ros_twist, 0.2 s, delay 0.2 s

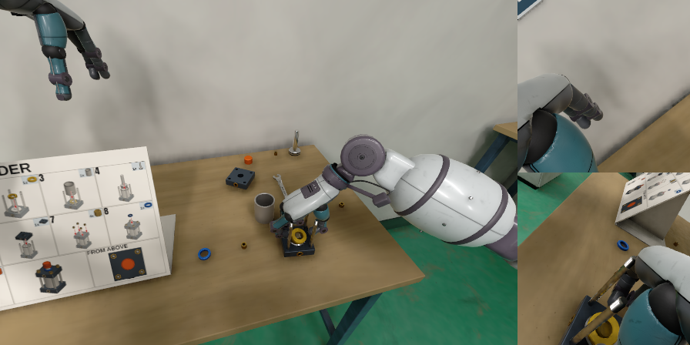R 573 -142 888, -1 1 -100, -4 100 1, 29, tips 25 25 134, 24 93 135, 9 54 84. L 741 306 1233, 0 0 -100, -100 0 0, 119, tips 21 14 152, 30 -130 154, 6 -130 154. Base. Camera 234 -8 1362, 79 -7 -61, -9 -100 0

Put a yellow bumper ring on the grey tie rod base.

right_twist: {linear: {x: -0.003, y: 0.000, z: 0.080}, angular: {x: 0.00, y: 0.00, z: 0.00}}
right_gripper: {position: 0.030}
right_thumb: {thumb_x: 0.000, thumb_y: 0.000, thumb_z: 0.000}
right_index: {index_x: 0.000, index_y: 0.000, index_z: 0.000}
right_middle: {middle_x: 0.000, middle_y: -0.003, middle_z: 0.005}
left_twist: {linear: {x: 0.000, y: 0.000, z: 0.000}, angular: {x: 0.00, y: 0.00, z: 0.00}}
left_gripper: {position: 0.119}
left_thumb: {thumb_x: 0.000, thumb_y: 0.000, thumb_z: 0.000}
left_index: {index_x: 0.000, index_y: 0.000, index_z: 0.000}
left_middle: {middle_x: 0.000, middle_y: 0.000, middle_z: 0.000}
cmd_vel: {linear: {x: 0.000, y: 0.000}, angular: {z: 0.00}}
